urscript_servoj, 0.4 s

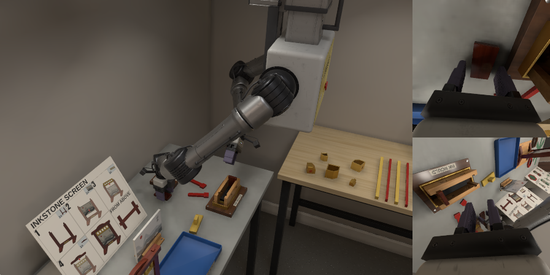R joints 56 27 -118 124 11 -38 -49, 232 38 193, 4 71 -71, 4 71 71, 26. L joints 45 24 -87 67 55 -61 44, 487 155 23, 0 0 -100, -13 -99 0, 58. Torso joints 559. Base. Camera -161 1259 1114, 32 -78 -53, -93 -38 0
servoj([0.9773, 0.4770, -2.0537, 2.1699, 0.1890, -0.6666, -0.8615]) # right
rq_move(185) # right
servoj([0.7846, 0.4103, -1.5136, 1.1651, 0.9604, -1.0715, 0.7633]) # left
rq_move(99) # left
set_torso([0.559])
set_base([0.000, 0.000, 0.0000])

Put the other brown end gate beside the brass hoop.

servoj([0.9756, 0.4766, -2.0541, 2.1674, 0.1879, -0.6648, -0.8617]) # right
servoj([0.7853, 0.3903, -1.5366, 1.1184, 0.9780, -1.0402, 0.7491]) # left
rq_move(207) # left
set_torso([0.560])
